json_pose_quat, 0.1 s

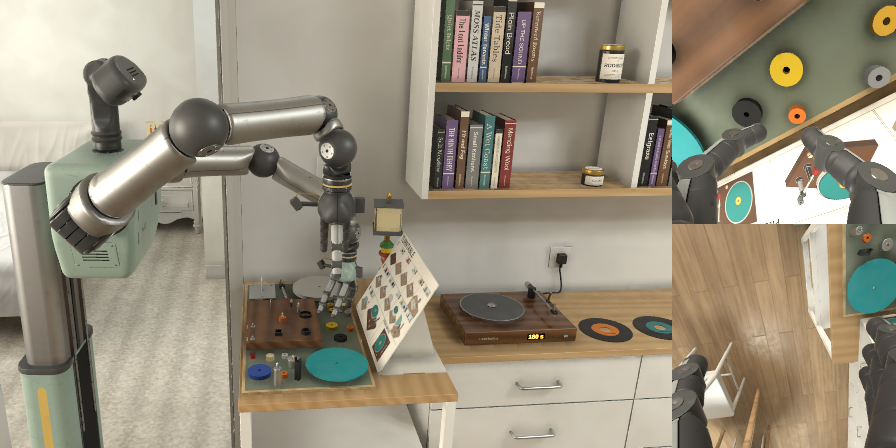R 571 -199 453, 0 0 -100, 0 100 0, 126, tips 0 -75 145, 23 74 147, 0 74 147, -23 74 147. L 622 316 95, -2 -7 -100, 56 83 -7, 28, tips 0 24 145, 23 -101 130, 0 -22 147, -23 -99 132. Base. Camera 519 -1476 954, 4 95 -32, 100 -3 2
{"right": {"position": [0.571, -0.199, 0.453], "rotation": [0.001, 0.000, -1.000, 0.001], "gripper": 0.126, "thumb": [0.000, -0.075, 0.145], "index": [0.023, 0.074, 0.147], "middle": [0.000, 0.074, 0.147], "ring": [-0.023, 0.074, 0.147]}, "left": {"position": [0.622, 0.316, 0.095], "rotation": [0.001, -0.291, -0.956, 0.035], "gripper": 0.028, "thumb": [0.000, 0.024, 0.145], "index": [0.023, -0.101, 0.130], "middle": [0.000, -0.022, 0.147], "ring": [-0.023, -0.099, 0.132]}, "base": [0.000, 0.000, 0.000]}

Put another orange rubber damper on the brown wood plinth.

{"right": {"position": [0.571, -0.200, 0.453]}, "left": {"position": [0.644, 0.315, 0.078], "rotation": [0.006, -0.274, -0.962, 0.025], "gripper": 0.029, "thumb": [0.000, 0.025, 0.145], "index": [0.023, -0.102, 0.129], "ring": [-0.023, -0.103, 0.128]}}
